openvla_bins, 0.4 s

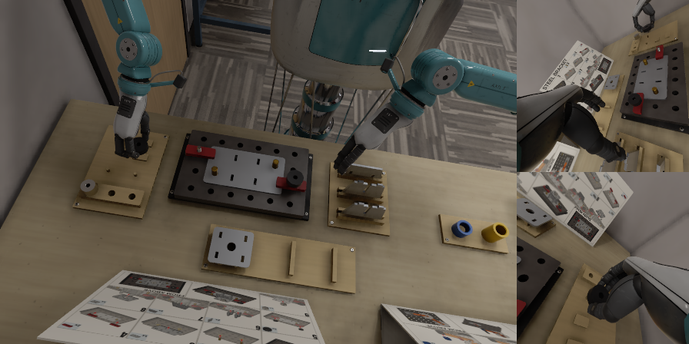R -281 -63 797, -10 48 87, -36 80 -48, 33, tips 16 22 124, 21 70 125, 4 69 125. L 211 -37 736, -10 48 87, 73 -56 39, 83, tips 15 2 125, 24 -96 125, 7 -96 125. Base. Camera 800, 10 -48 -87

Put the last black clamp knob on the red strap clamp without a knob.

193 119 138 136 89 55 47 128 128 128 128 128 128 128 128 128 128 128 128 128 128 128 221 128 128 128 128 128 128 128 128 128 128 128 128
